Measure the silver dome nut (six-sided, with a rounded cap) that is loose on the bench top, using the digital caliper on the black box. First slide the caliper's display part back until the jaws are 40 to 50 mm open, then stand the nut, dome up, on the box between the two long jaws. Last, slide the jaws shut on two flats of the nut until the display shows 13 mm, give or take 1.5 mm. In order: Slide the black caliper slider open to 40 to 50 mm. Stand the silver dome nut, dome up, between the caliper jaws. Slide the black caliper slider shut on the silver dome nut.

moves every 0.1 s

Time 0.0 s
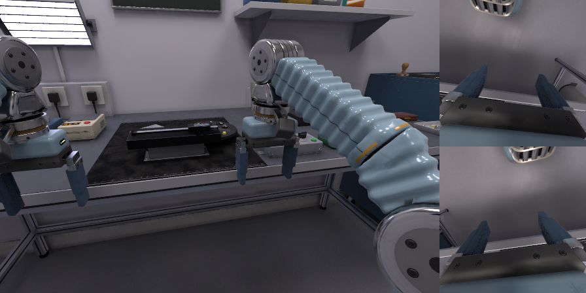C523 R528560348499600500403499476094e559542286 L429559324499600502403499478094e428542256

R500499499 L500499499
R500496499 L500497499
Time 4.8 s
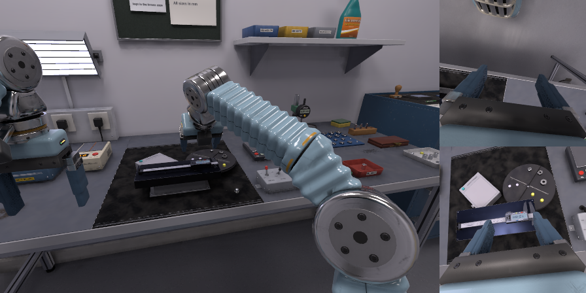C523 R489559388485577563597499525076e548547299 L429559324499600501403499478094e428542255

hold
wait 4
R502497499
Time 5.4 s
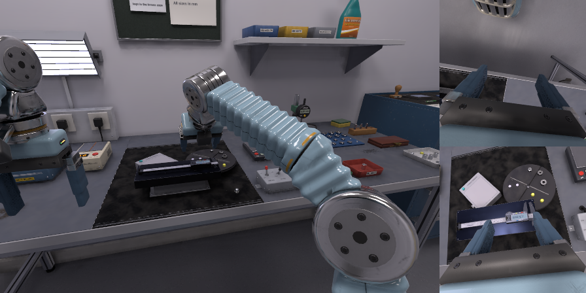C523 R489559388485576563597499525076e548547299 L429559324499600501403499478094e428542255

hold
hold
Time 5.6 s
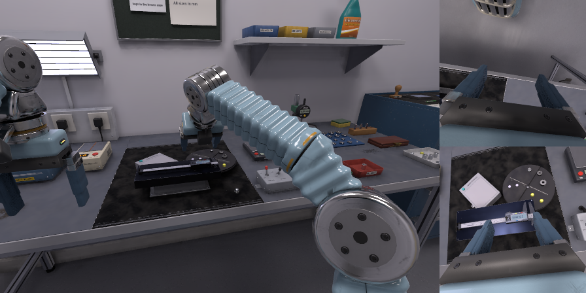C523 R489558388485576563597499525076e548547299 L429559324499600501403499478094e428542255

hold
R499508504
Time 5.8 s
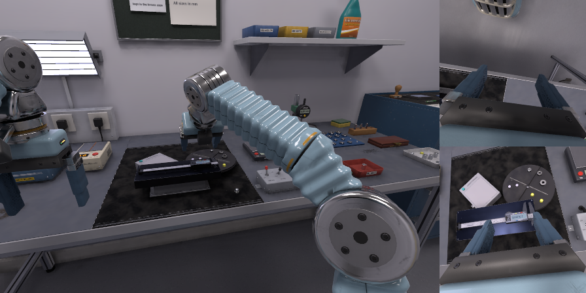C523 R489558388485576563597499525076e548547299 L429559324499600501403499478094e428542255

R499517510500501500500
R498524515
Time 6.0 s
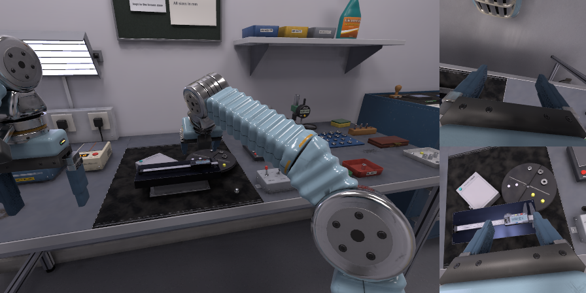C523 R489563391486577563597499524076e548547300 L429559324499600501403499478094e428542255

R498523515500501500500
R499520511
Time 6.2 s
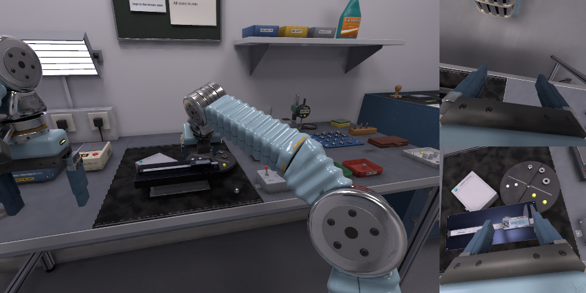C523 R488568394486577563597499524076e548548301 L429559324499600501403499478094e428542255

R500516507
R500512504
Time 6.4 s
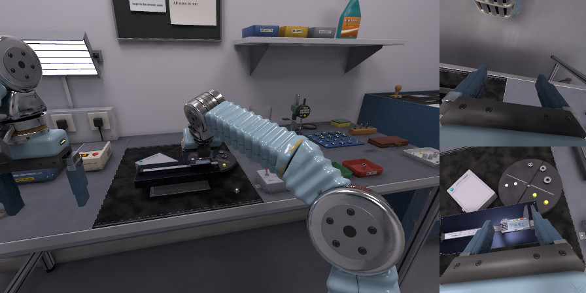C523 R488571395486577563597499523076e548548302 L429559324499600501403499478094e428542255

R499511503
R493507500
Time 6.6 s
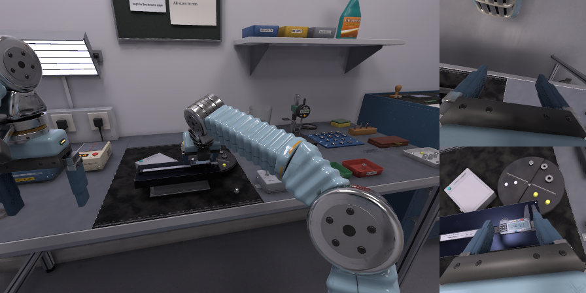C523 R488574396486577563597499523076e548549302 L429559324499600501403499478094e428542255

R487502497
R483498495
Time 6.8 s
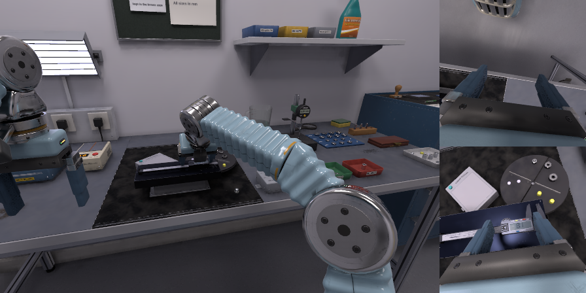C523 R485574396486577563597499523076e547549303 L429559324499600501403499478094e428542255

R482497494
R482498494
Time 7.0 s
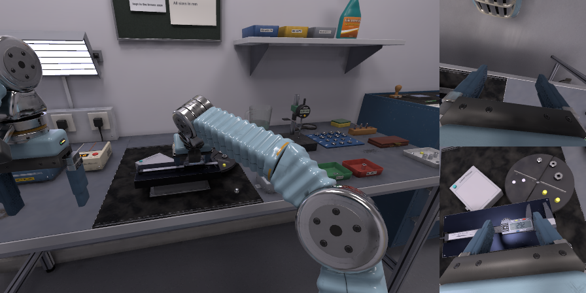C523 R481574395486577563597499523076e545549303 L429559324499600501403499478094e428542255

R484498495
R490499497
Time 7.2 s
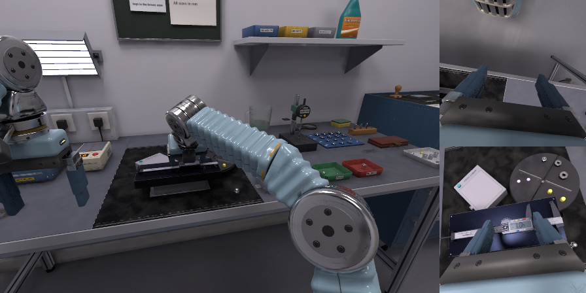C523 R479574394486577563597499523076e543550304 L429559324499600501403499478094e428542255

hold
R500498499
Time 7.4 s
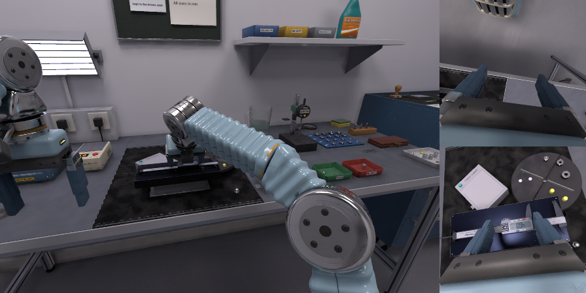C523 R477574394486577563597499523076e542550304 L429559324499600501403499478094e428542255

hold
hold
R505488496
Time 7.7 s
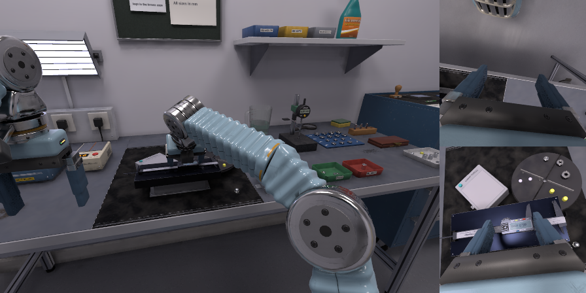C523 R477574394486577563597499523076e542550304 L429559324499600501403499478094e428542255

R511480494500501500466
R525482493501503500500
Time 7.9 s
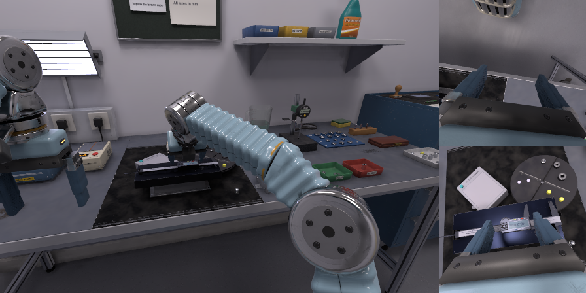C523 R479570393486577563597499523071e542549303 L429559324499600501403499478094e428542255

R538493494500504500500
R550498493500505501500
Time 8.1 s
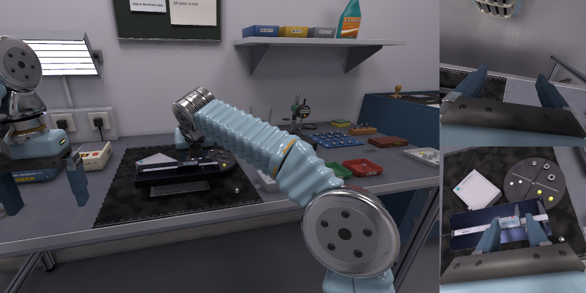C523 R486569392488576564598499520042e547547300 L429559324499600501403499478094e428542255

R554498492500506500500
R555499492500507500500
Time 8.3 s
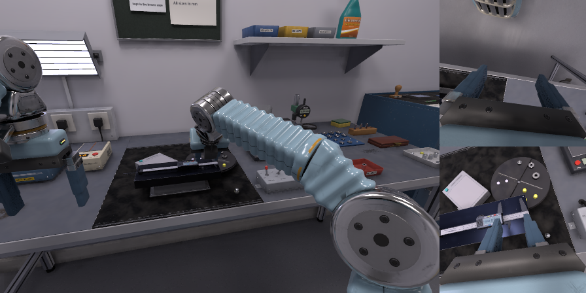C523 R497569390490576564599499516042e554545295 L429559324499600501403499478094e428542255

R553502492500507500500
R545514493499505500500
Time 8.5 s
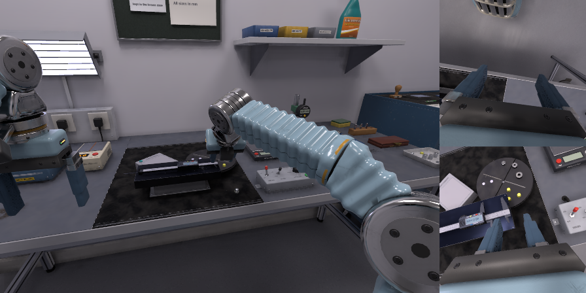C523 R505569389492576565599499513042e560544290 L429559324499600501403499478094e428542255

R534526494499503500500
R519530496
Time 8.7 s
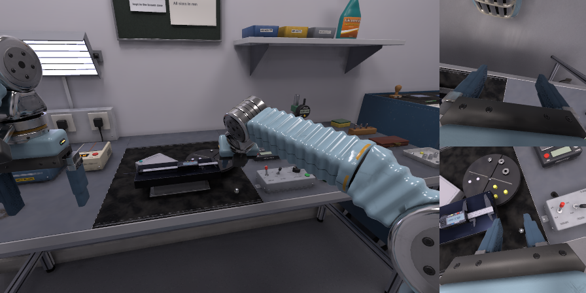C523 R515574388494576564600499509042e565543286 L429559324499600501403499478094e427542256

R508524497
R502514498
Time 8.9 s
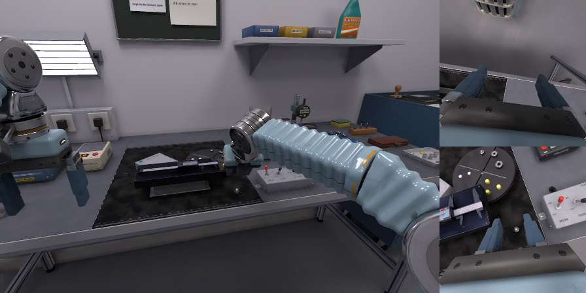C523 R517580388495576564600499509042e566543285 L429559324499600501403499478094e427542256

hold
hold
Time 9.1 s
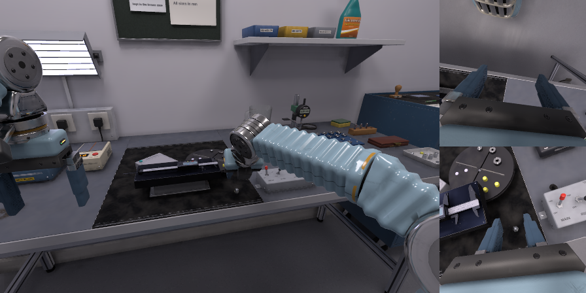C523 R517582387495576564600499509042e566543285 L429559324499600501403499478094e427542256

hold
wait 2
R499498500
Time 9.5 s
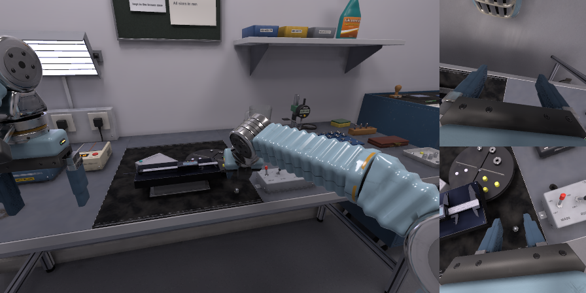C523 R517581387495577564600499509042e566543285 L429559324499600501403499478094e427542256

R498498500
hold
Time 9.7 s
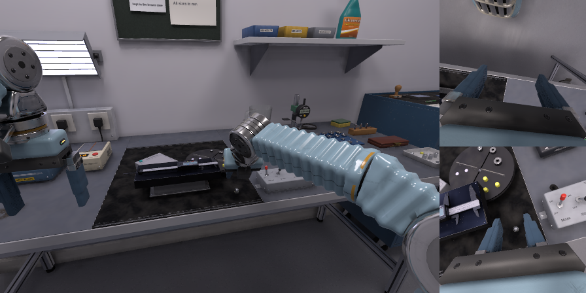C523 R517581388495577564600499509042e566543285 L429559324499600501403499478094e427542256

hold
hold
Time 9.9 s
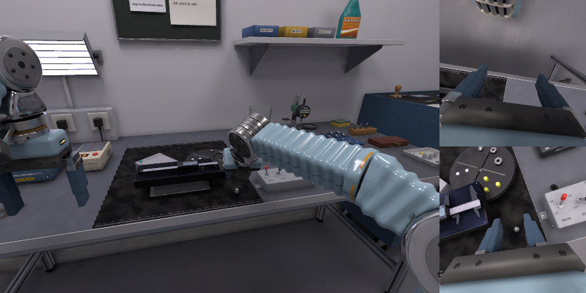C523 R516581388495577564600499509042e566543285 L429559324499600501403499478094e427542256

R501502499501504500490
R501505500501509500500
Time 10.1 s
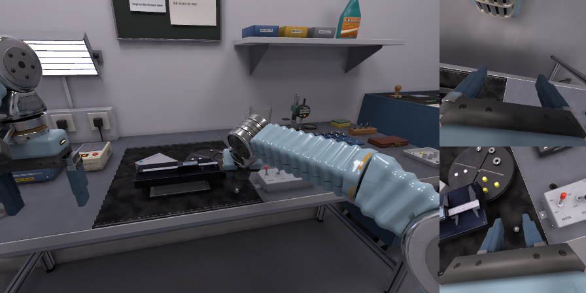C523 R517582388497576565600499506032e566543285 L429559324499600501403499478094e427542256

R501509500500514500500
R501510501500517500500
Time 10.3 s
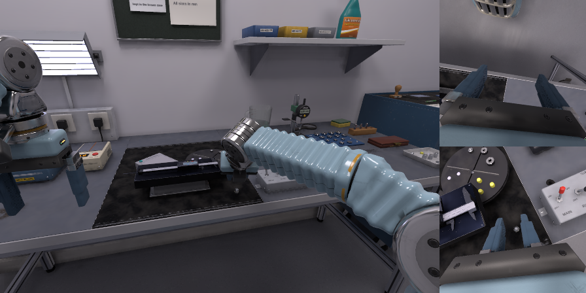C523 R517584388503576564600500495032e565543286 L429559324499600501403499478094e427542256

R502511500500518500500
R501510500500517499500
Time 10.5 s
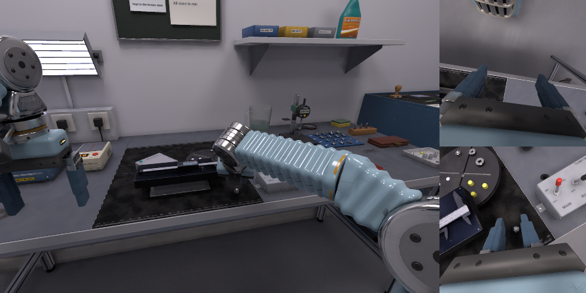C523 R517587388511576564598500483032e562543288 L429559324499600501403499478094e428542255

R501509500500513499500
R501510500500508500500
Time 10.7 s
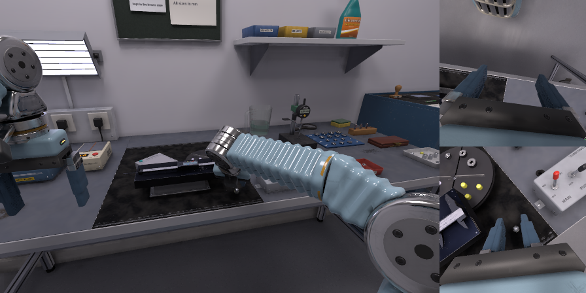C523 R517589388517576562597499474032e560544291 L429559324499600501403499478094e428542255

R501512499
R500513499500501500500
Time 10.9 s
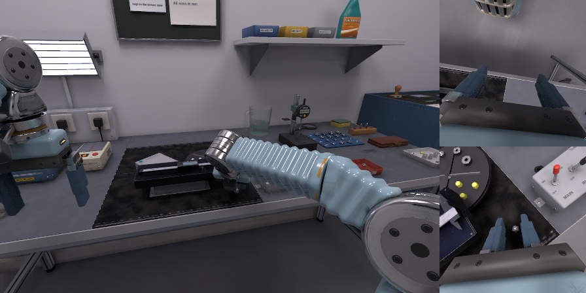C523 R517592388518576562596499473032e560544291 L429559324499600501403499478094e428542255

R500510499
R500505499
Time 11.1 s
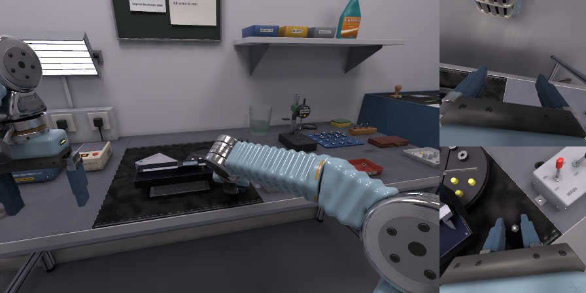C523 R517594388519576562596499473032e559544292 L429559324499600501403499478094e428542255

R500501499
hold
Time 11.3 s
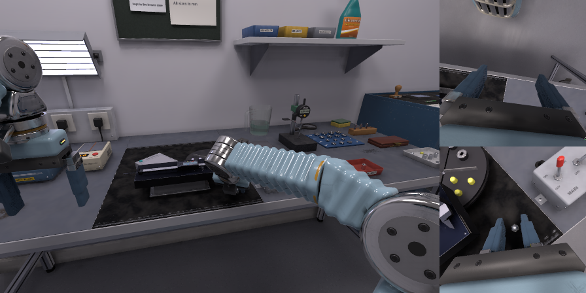C523 R517594388518576562596499473032e560544292 L429559324499600501403499478094e428542255

hold
R500498499500500500468
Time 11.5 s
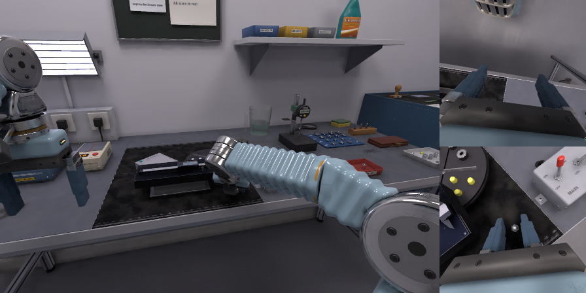C523 R517594388518576562596499473032e560544292 L429559324499600501403499478094e428542255

hold
hold
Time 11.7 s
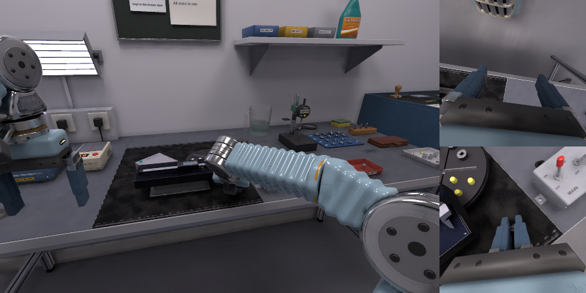C523 R517594388518576562596499473012e559544292 L429559324499600501403499478094e428542255

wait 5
R501499499
hold
hold
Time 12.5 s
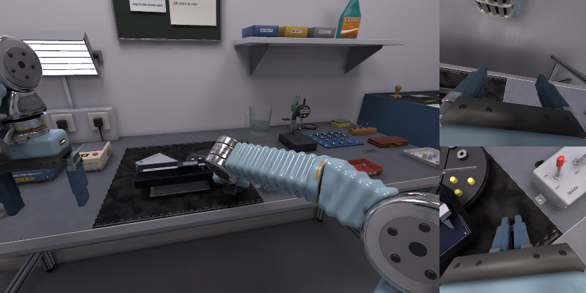C523 R517594388518576562596499473012e560544292 L429559324499600501403499478094e428542255

R500487499
R500474499
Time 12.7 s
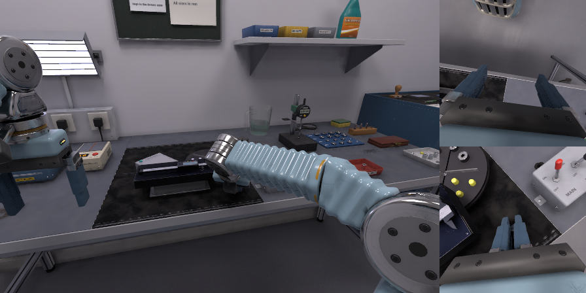C523 R517591388518576562596499473012e560544291 L429559324499600501403499478094e428542255

R499459500
R499452502
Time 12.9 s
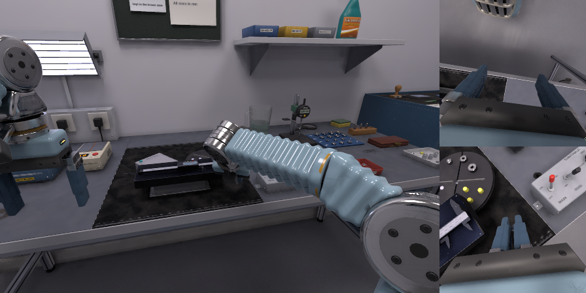C523 R517583388518576562596499473012e559544291 L429559324499600501403499478094e428542255

R492454505500497500500
R485461508500494500500
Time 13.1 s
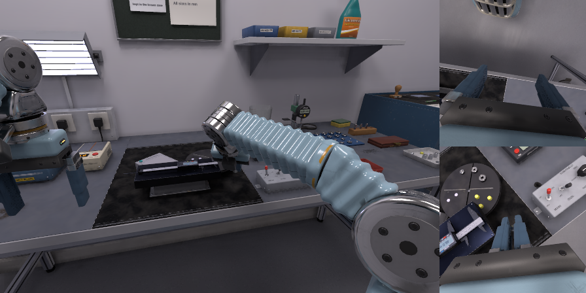C523 R515574390516577562597499475012e557544293 L429559324499600501403499478094e428542255

R478474510501489500500
R476484511501484500500
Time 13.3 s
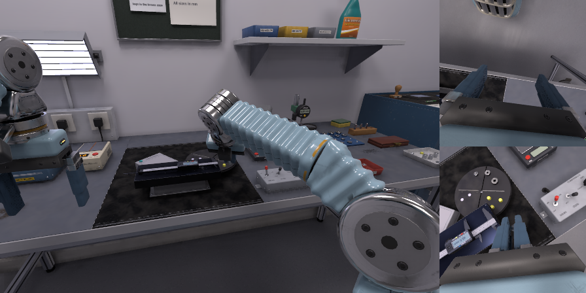C523 R510570392511577563599499483012e554545295 L429559324499600501403499478094e428542255

R473493513501481500500
R470496514501480500500
